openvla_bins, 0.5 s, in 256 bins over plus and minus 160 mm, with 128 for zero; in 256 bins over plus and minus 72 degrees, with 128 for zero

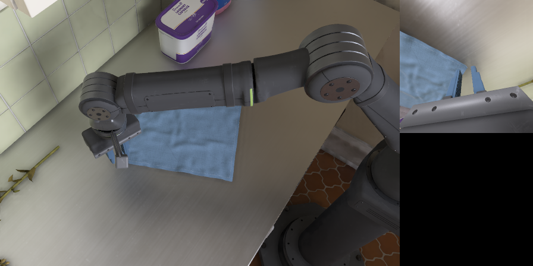R -188 49 859, -5 51 86, -80 49 -34, 24. Camera 812, 5 -51 -86

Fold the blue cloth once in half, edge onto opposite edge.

128 138 144 128 128 128 55
